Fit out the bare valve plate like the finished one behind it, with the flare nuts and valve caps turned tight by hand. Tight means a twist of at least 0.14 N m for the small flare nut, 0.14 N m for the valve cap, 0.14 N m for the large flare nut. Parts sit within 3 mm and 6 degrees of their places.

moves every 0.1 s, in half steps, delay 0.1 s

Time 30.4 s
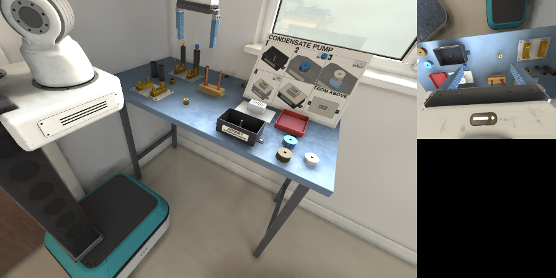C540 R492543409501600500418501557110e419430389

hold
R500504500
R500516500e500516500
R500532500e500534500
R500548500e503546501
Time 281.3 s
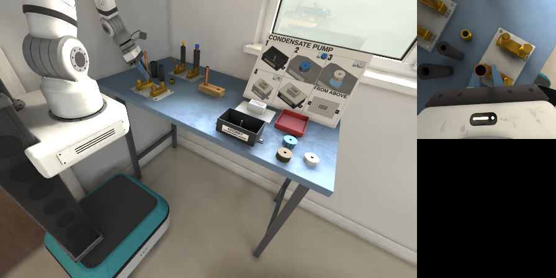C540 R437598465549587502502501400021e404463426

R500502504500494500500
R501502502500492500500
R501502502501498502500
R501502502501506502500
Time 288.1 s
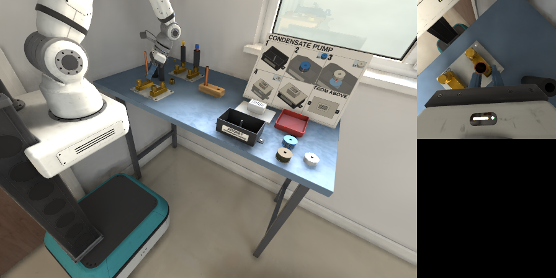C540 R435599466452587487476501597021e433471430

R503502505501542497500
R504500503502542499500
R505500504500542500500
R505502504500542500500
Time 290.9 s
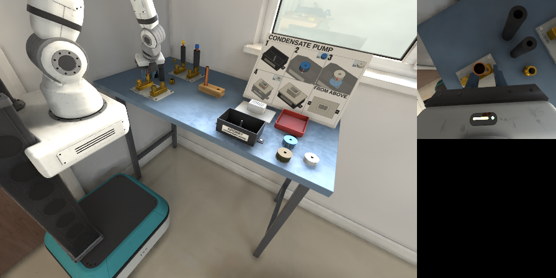C540 R436599466472587541584502554035e427462414

hold
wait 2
R501500502500484500500
R502500503500468500500
R504502503500460500500
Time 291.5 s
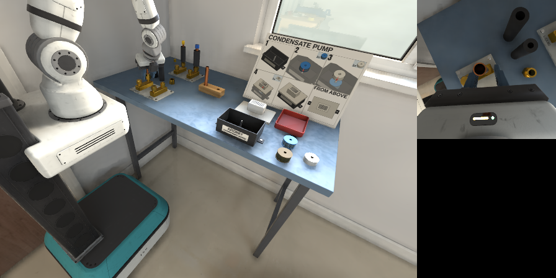C540 R437599467468587538578501563035e429463415

R502500499500460500500
R498500497500460500500
R497500499500460500500
R500500500500460500500
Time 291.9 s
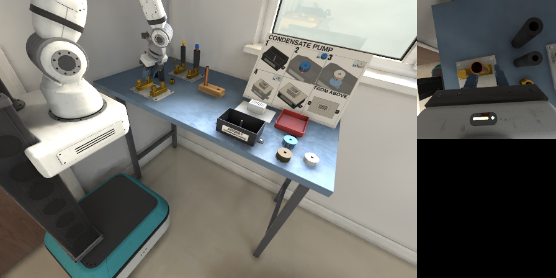C540 R437599467459587527557501582035e431465418

R500500500500460500500
R499500498500460500500
R499498498500460500500
R499498498500460500500
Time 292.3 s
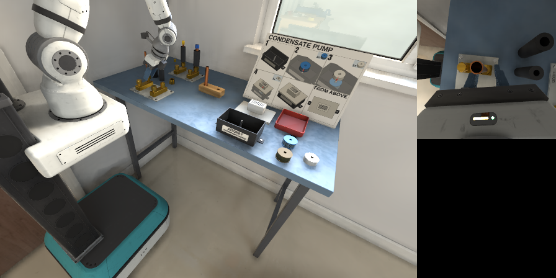C540 R436599466452587513528501596035e433467422

R499498498500460500500
R499500498500460500500
R500500500500460500500
R500502500500460500500
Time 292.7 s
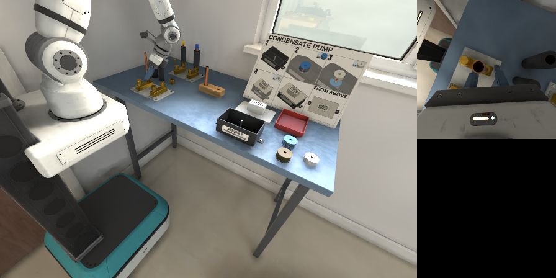C540 R436599466451587500503501600035e434469426

R499502498500460500500
R501500497500460500500
R499500498500460500500
R500498500500460500500
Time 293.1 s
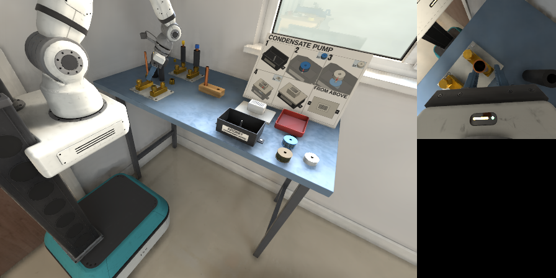C540 R436599466453587485471501596035e433471430

R500500500500460500500
R502500499500460500500
R500500500500460500500
R500500500500460500500
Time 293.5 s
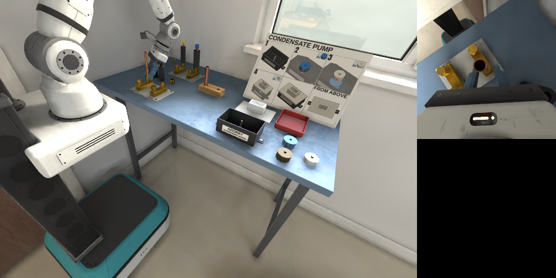C540 R436599466458587474448501585035e431473434

R499500498500460500500
R501500497500460500500
R501500497502460499500
R502500499502460499500
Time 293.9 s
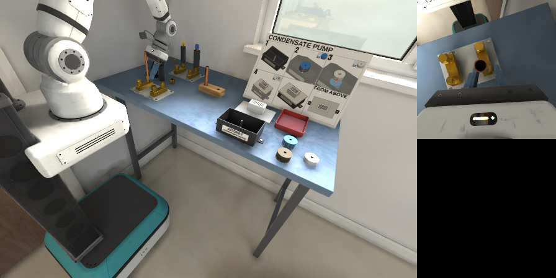C540 R436599466469587463423500564035e429474437

R500500500500458500500
R502500499499458498500
R502500499499462498500
R502498499500476500500
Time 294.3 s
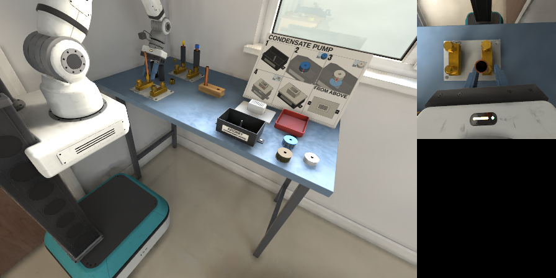C540 R436599465480587456410501543035e425474439

hold
hold
hold
R500500500500484500500
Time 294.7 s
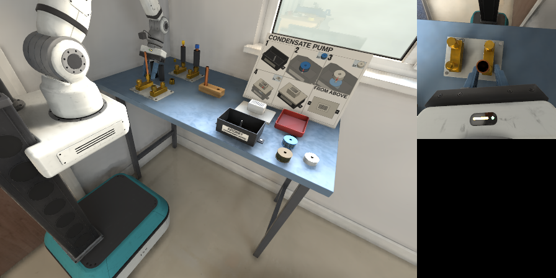C540 R436599465482587455408501539035e425474439

R502500499500468500500
R500498500500460500500
R500496500500460500500
R500498500500460500500
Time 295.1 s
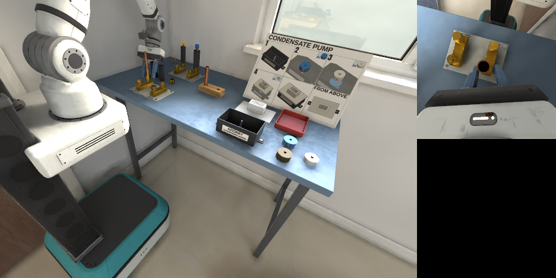C540 R436598465495587452401501511035e421473440

R500500500499460498500
R500502500501460497500
R500502500502460499500
R500500500500460500500
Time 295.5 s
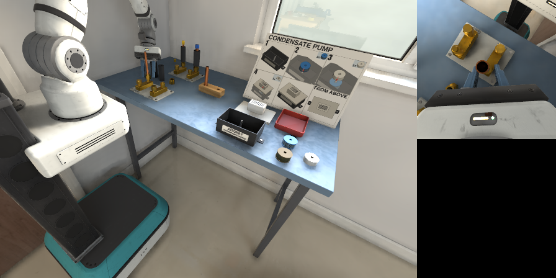C540 R436599465508588452401501486035e417473440

R500498500500460500500
R500498500500460500500
R500498500500460500500
R502500499500460500500
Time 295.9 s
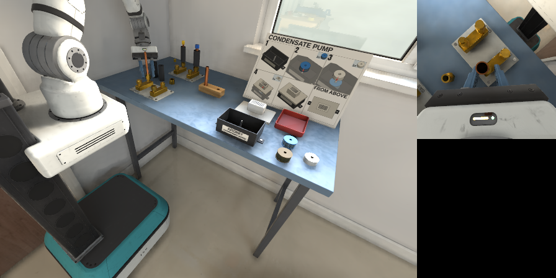C540 R436599465522587457411501455035e413471439

R503500501500460500500
R502500499500460500500
R500500500500460500500
R498500501500460500500
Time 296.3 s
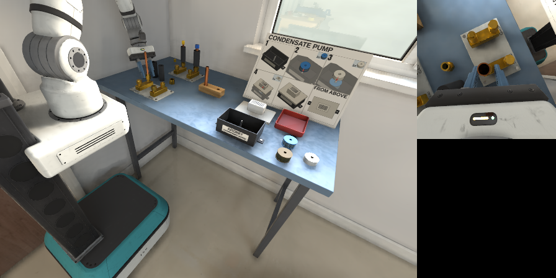C540 R436599465532587464424501435035e409469437

R499498503502460499500
R501498502502460499500
R500498500500460500500
R500500500500460500500
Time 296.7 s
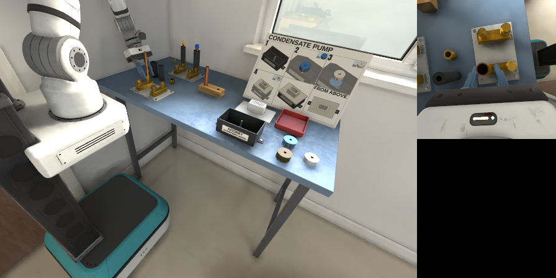C540 R436599465541588475446501416035e406467434

R503500501500460500500
R502500499500460500500
R501500502500460500500
R500500500500460500500
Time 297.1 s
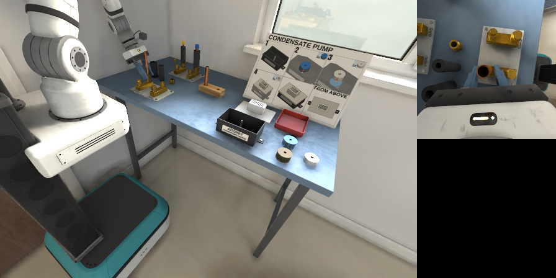C540 R437599465547587489476501403035e405465430

R500500500500460500500
R500498500502460499500
R500498500502462499500
R500500500500476500500
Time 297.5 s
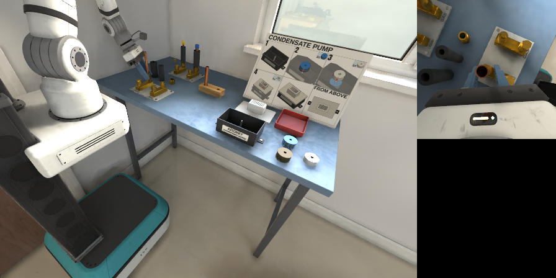C540 R437599465549587502501502400035e404463426

hold
hold
hold
R497498499
R497498499500500500496
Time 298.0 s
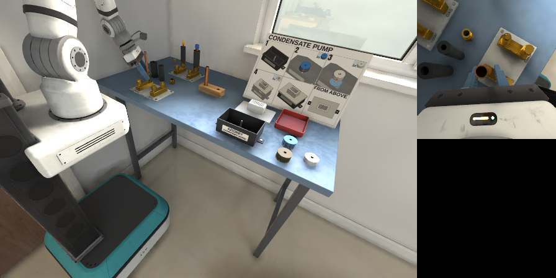C540 R437599465548587504504502400035e404463426

hold
hold
R500500500500500500496
hold
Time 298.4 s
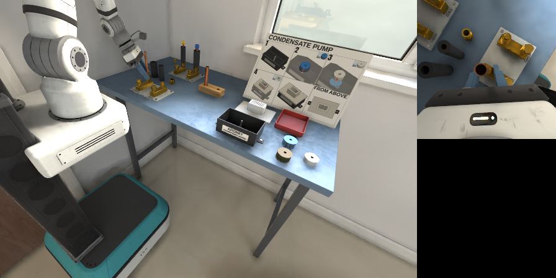C540 R437599465548587504505502400027e404462425

R500500500500500500496
hold
R500500500500500500496
hold
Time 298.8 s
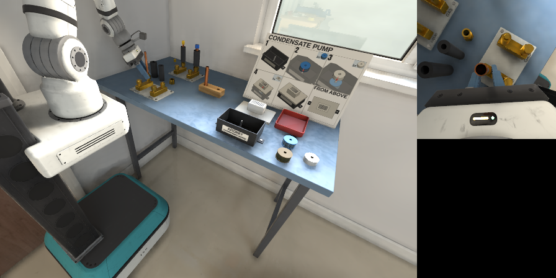C540 R437599465548587503505501400022e404462425

R499500503500500500496
hold
hold
R500500500502508499500
R500500500502522499500
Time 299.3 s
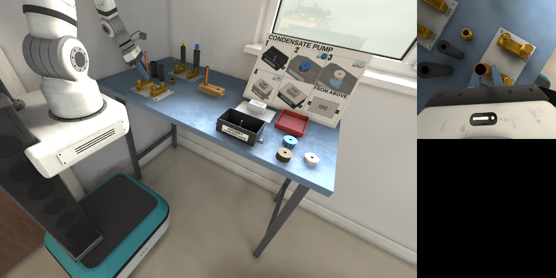C540 R437599465549587502501502400021e404463426

R500500500500534500500
R500500500500540500500
R500500500500540500500
R500502500502540499500
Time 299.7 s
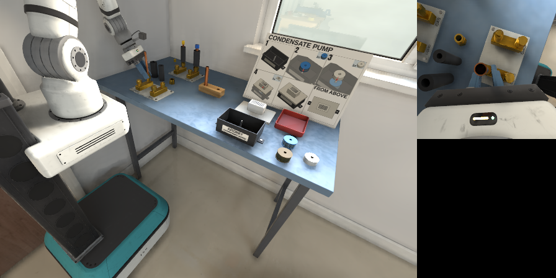C540 R436599465547587488473501404021e404464429

R500502500502538499500
R500500500500538500500
R500500500500540500500
R500502500502540499500
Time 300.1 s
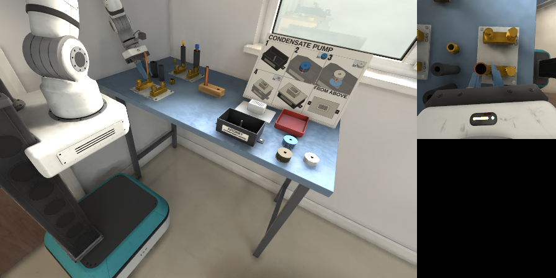C540 R436599465543587477451501413021e406467433

R500502500502538499500
R500500500502538499500
R500500500502540499500
R500502500500540500500
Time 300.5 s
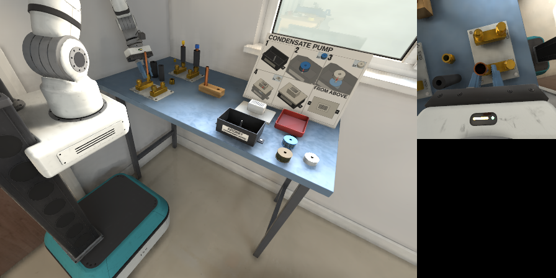C540 R436599465535587466429501430021e408469436

R500502500500540500500
R500500500502538499500
R500500500502538499500
R498502501500538500500
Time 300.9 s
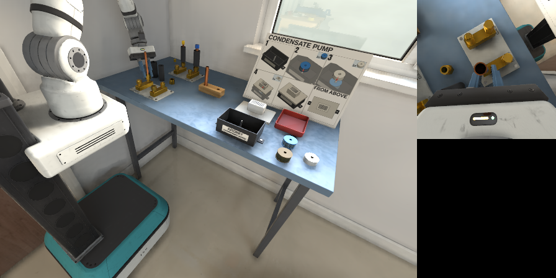C540 R436599465524587458412501452021e412470439

R498502501500540500500
R498502501502540499500
R498500501502538499500
R498500501502538499500
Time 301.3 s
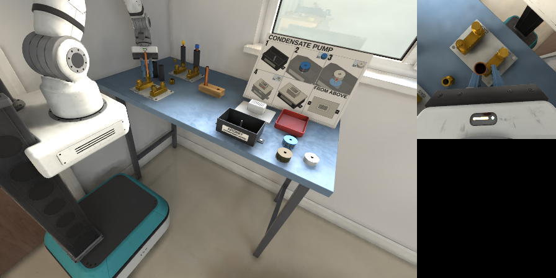C540 R436599465512587453402501479021e415472440

R498502501500540500500
R498502501500540500500
R498500501502540499500
R498500501502538499500
